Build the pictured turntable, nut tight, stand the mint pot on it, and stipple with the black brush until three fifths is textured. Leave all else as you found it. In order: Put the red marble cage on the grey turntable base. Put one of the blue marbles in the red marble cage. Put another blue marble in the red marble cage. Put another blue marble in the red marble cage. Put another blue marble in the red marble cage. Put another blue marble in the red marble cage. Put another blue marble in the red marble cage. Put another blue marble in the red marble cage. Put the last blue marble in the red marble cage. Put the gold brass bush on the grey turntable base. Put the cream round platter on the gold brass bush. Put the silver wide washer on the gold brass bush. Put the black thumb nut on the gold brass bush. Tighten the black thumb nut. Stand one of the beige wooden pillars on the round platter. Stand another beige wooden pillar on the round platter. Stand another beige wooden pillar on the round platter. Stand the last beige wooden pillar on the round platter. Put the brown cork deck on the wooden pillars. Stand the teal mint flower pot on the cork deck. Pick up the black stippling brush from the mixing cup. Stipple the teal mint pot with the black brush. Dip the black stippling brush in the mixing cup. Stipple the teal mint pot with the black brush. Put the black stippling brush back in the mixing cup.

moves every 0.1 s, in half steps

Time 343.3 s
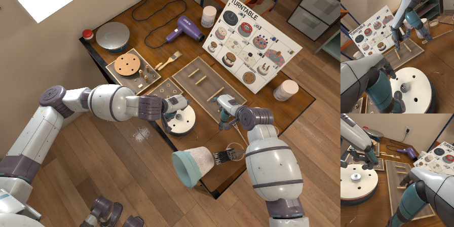C570 R549708329483598496479500598085t521486652i521630653m509554593e570644194 L501708331500600500425500434024t524473633i525411635m508446593e371685336

L431494542500474500500
L423506548500472500500e438498501
L423502550500472500500
L423500548500472502500
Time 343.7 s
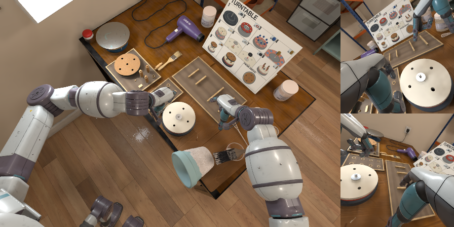C570 R549708329483598496479500598085t521486652i521630653m509554593e570644194 L486708341501600500439501421024t524473633i525411635m508446593e359685337

L425502546500472502500
L425504546500472502500e442494497
L423506548500472502500
L423506548500472502500
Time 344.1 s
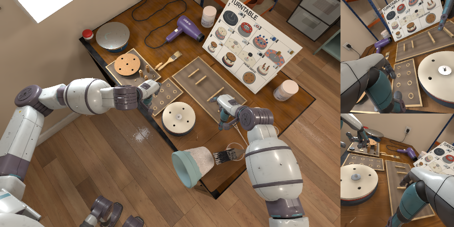C570 R549708329483598496479500598085t521486652i521630653m509554593e571644194 L473708349501600500453500412024t524473633i525411635m508446593e347684336

L425504548500472500500
L425502548500472500500e446490491
L423502546500472502500
L423512544500474502500
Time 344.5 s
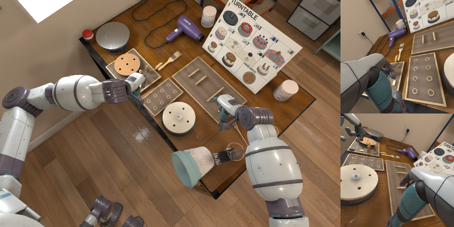C570 R549708329483599496479500598085t521486652i521630653m509554593e570644194 L455709360501600500474500403024t524473633i525411635m508446593e335683334

L429526544500476502500
L447544537500484502500e458506485
L467556527
L480556516500498500500
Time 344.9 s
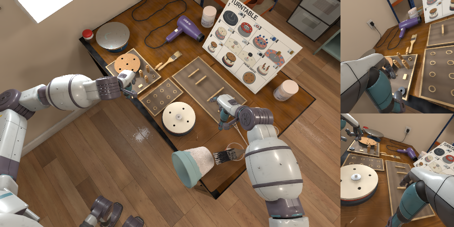C570 R549708329483599496479500598085t521486652i521630653m509554593e570644194 L444717367500600500485500401024t524473633i525411635m508446593e327684331

L486548510
L490534508
L496522504
L498510502
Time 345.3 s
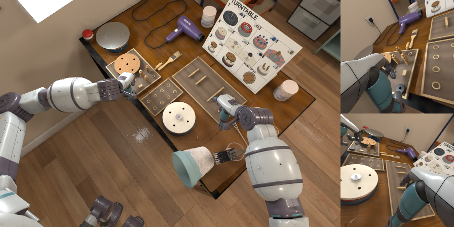C570 R549708329483598496479500598085t521486652i521630653m509554593e570644194 L442724369500600500486500401024t524473633i525411635m508446593e324687329

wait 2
L500500500
hold
L500502500
L500504500
L500506498
